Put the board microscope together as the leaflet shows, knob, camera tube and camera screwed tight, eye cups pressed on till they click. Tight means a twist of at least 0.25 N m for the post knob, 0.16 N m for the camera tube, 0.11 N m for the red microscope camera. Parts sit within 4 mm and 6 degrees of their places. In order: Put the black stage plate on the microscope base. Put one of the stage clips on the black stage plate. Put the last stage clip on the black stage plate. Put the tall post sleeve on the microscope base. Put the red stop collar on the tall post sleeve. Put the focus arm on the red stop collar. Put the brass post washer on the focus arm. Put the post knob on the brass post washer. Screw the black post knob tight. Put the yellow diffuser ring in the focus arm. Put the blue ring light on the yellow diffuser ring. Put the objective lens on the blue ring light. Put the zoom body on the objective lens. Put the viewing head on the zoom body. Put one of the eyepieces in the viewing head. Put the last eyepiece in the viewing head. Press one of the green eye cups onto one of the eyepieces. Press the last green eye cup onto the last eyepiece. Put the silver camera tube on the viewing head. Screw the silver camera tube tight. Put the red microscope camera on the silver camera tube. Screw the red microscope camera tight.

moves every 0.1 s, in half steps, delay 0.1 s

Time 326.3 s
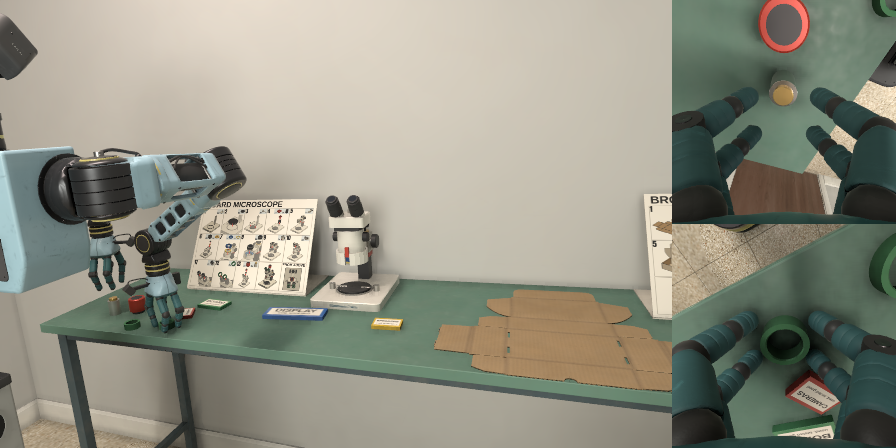C512 R378619537500600500428500570037t519473631i519526631m481527631r481474631e433522503 L330598568500600500502500400039t518528631i519472631m481472631r481528631e259528543

Rt500506500i500495500m500494500r500505500
Rt500506500i500495500m500494500r500505500
Rt500506500i500495500m500494500r500505500
Rt500506500i500495500m500494500r500505500
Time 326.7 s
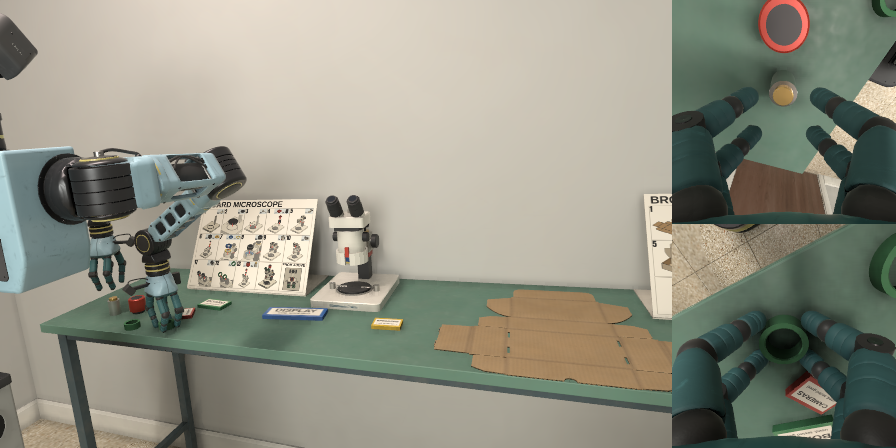C512 R378618537500600500428500570025t519480631i519521631m481520631r481479631e433522503 L330598568500600500502500400039t518528631i519472631m481472631r481528631e259528543

R499494498t500501500i500495500m500499500r500505500
R499482498t500506498i500493498m500492497r500507498
R499468498t500513494i500482492m500480491r500519492
R501456497t500520490i500472485m500470484r500529485
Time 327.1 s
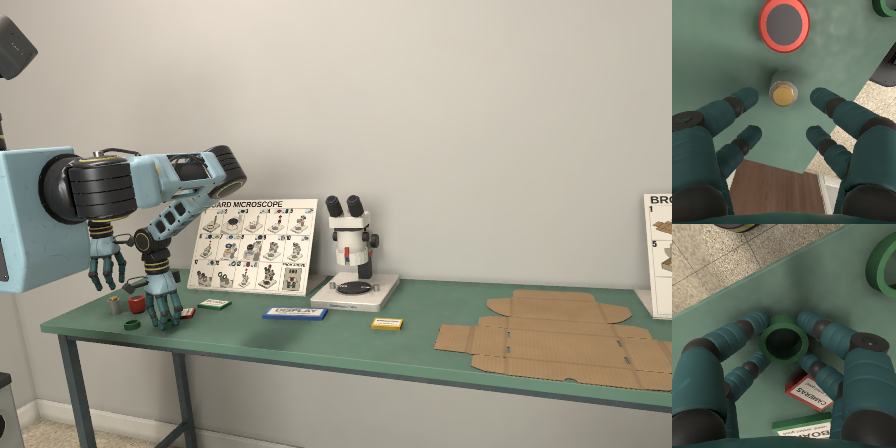C512 R378617537500600500428500570019t519482631i519518631m481518631r481482631e433521503 L330598568500600500502500400039t518528631i519472631m481472631r481528631e259528543

R501452497t500519491i500470484m500471484r500531483
R502454499t499515493i500471484m500476487
R501466497t499514494i500472485
Rr500529484
